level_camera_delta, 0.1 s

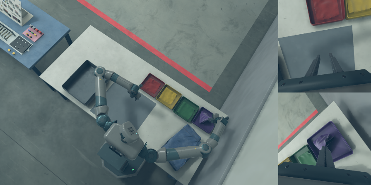R 810 2059 473, -6 95 30, 17 31 -94, 3. L 48 2029 673, 0 100 0, 80 0 -60, 40. Base. Camera 2976, 5 94 34, 100 -5 0

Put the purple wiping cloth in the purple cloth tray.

R501519483502500501497 L500500500 B500500500
